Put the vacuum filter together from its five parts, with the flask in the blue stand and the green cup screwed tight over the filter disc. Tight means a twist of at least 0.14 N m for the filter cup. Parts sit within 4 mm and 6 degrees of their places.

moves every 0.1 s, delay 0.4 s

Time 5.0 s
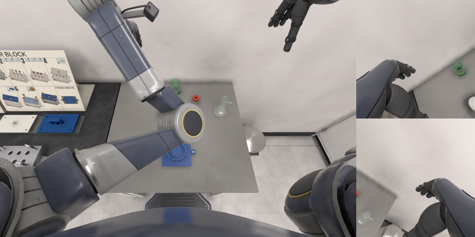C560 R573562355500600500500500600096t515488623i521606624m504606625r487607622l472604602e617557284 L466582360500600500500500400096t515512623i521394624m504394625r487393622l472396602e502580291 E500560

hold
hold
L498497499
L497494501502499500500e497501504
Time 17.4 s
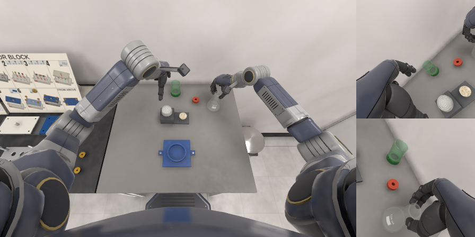C560 R550647370500600500442500582025t515526624i524566625m506566625r491540561l479540555e601601281 L487611351500600500483500401096t515512623i523394624m506394625r490460566l479461559e421601298 E500560

R479486472
R473488465e502505490
R470490461500499499500r500501499l500501499
R470492460
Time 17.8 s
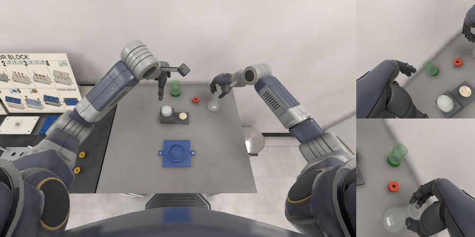C560 R548643368500600500443500582025t515526624i524566625m506566625r490540558l479540553e602600280 L487611351500600500483500401096t515512623i523394624m506394625r490460566l479461559e421601298 E500560

R470493460
R470494459r500501499
R470495459e492510493
R469496460e491509496
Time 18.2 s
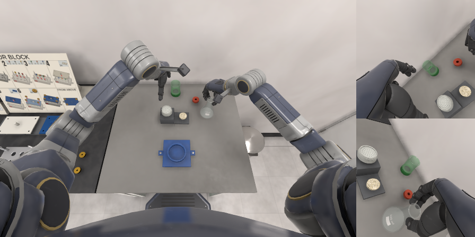C560 R537639353501600501442500581025t515526624i524566625m506566625r490541557l478541551e603603275 L487611351500600500483500401096t515512623i523394624m506394625r490460566l479461559e421601298 E500560

R469497460e488511498
R470498459e486512499
R470499459e484512499
R470500460e481512500
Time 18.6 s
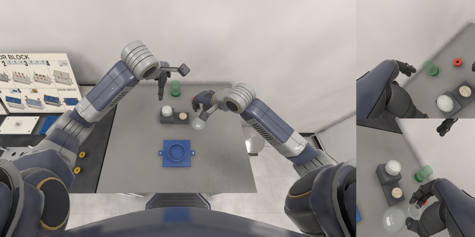C560 R524637335501600501442500582025t515526624i524566625m506566625r490542556l478541551e600609270 L487611351500600500483500401096t515512623i523394624m506394625r490460566l479461559e421601298 E500560

R472501462e481512501
R475503467e483511501
R481506475e487508499
R488508483e493505498
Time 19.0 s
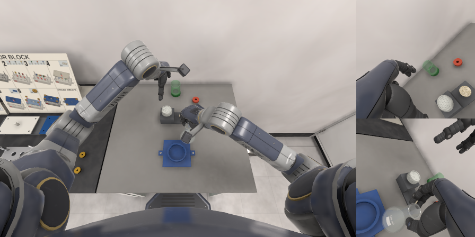C560 R510636318500600500442500581025t515526624i524566625m506566625r490542556l478541551e594614269 L487611351500600500483500401096t515512623i523394624m506394625r490460566l479461559e421601298 E500560

R494506490
hold
hold
hold
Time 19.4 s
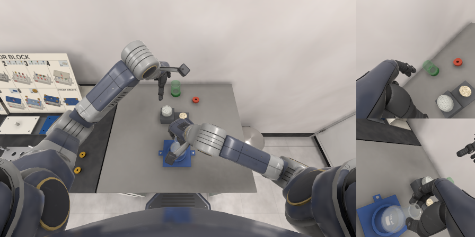C560 R501638305501600500442500581025t515526624i524566625m506566625r490542556l478541551e587619269 L487611351500600500483500401096t515512623i523394624m506394625r490460566l479461559e422601298 E500560

hold
R499503499
R498507499
R498509499
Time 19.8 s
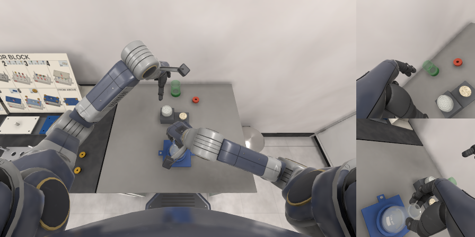C560 R500639304501600500442500581025t515526624i524566625m506566625r490542556l478541551e586619268 L487611351500600500483500401096t515512623i523394624m506394625r490460566l479461559e421601298 E500560

R500508499
R501507499
R501506499
R501505499
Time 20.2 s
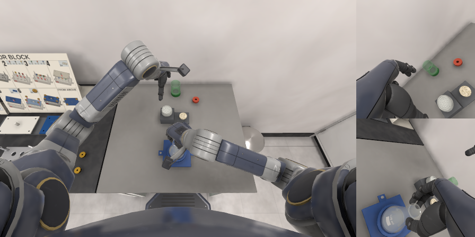C560 R499641304501600500442500581025t515526624i524566625m506566625r490542556l478541551e586619268 L487611351500600500483500401096t515512623i523394624m506394625r490460566l479461559e421601298 E500560

R501504499
hold
hold
Rt501513497i499493498m500494498
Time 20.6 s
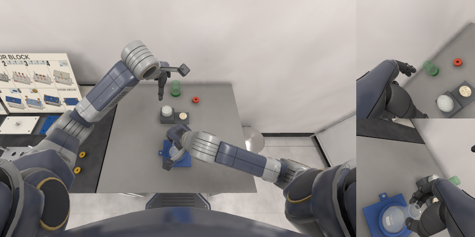C560 R499645304501600500442500581025t515526624i524566625m506566625r490542556l478541551e587619268 L487611351500600500483500401096t515512623i523394624m506394625r490460566l479461559e421601298 E500560

Rt500504499i499498499m500498499
Rt500499500i500501500m500501500
Rt500498500i500502500m500502500
Rt500497500i500503500m500503500
Ri500503500m500503500
R500500499
Ri500502500m500502500r500498503l501498502
R500499499t500497500i500505500m500505500r500498506l500498505
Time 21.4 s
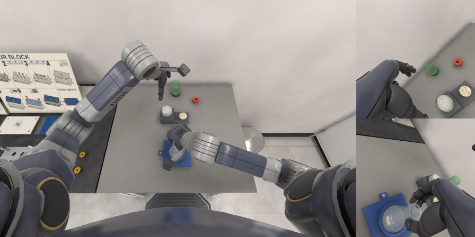C560 R499646304501600500442500581030t515523624i524568625m506568625r490542556l478541551e588618267 L487611351500600500483500401096t515512623i523394624m506394625r490460566l479461559e421601298 E500560

R500494499t500491500i500510500m500511500r500500505l500498505
R500487499m500509500r500500503l500500502
R500474501r500500502l501500502
R502463506500499500500r500500502l501499502
R507463518500498500500r500500502
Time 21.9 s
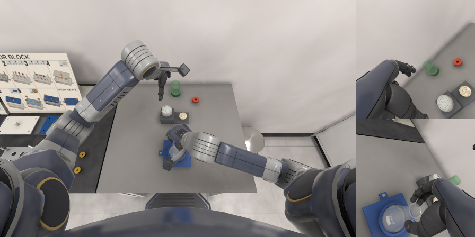C560 R499645304501600500442500581038t515520624i524573625m506573625r490540560l478539555e588618267 L487611351500600500483500401096t515512623i523394624m506394625r490460566l479461559e421601298 E500560

R512471531500497500500r500500502l500500502e501489525
R515485542500497500500r500500502e510485521
R518498549500498500500e514486512
R519508550500498501500l500500501e513490506
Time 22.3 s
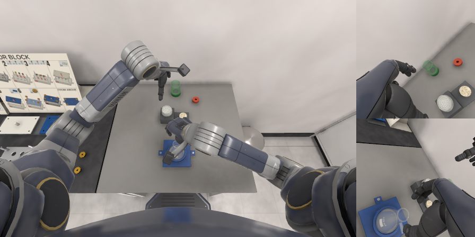C560 R500633306500600500441500581053t515513624i524580625m506581625r490541563l479539557e583620270 L487611352500600500483500401096t515512623i523394624m506394625r490460566l479461559e421601299 E500560

R518514548501497501500r500499501e511492504
R518519547501497500500e508492505
R517522547501498500500e505492507
R517524546501498500500
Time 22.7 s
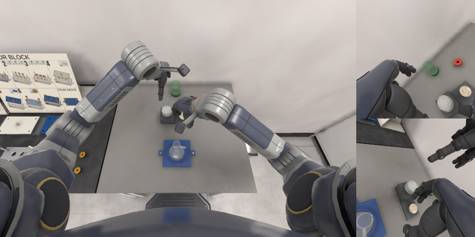C560 R507629326501600499438501578053t515512624i524580625m506581625r490541565l479539559e586614278 L487611351500600500483500401096t515512623i523394624m506394625r490460566l479461559e421601298 E500560

R516526545501497500500
R516528544501497500500
R516530542501497500500
R516531541501498500500
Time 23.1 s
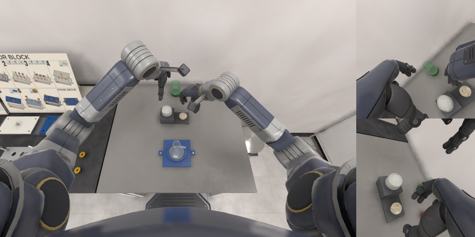C560 R515637347500600499434501575053t515512624i524580625m506581625r490540566l479539560e590610281 L487611351500600500483500401096t515512623i523394624m506394625r490460566l479461559e421601298 E500560

R514532538501498500500
R511530529501498500500
R507525519501498500500
R504515509
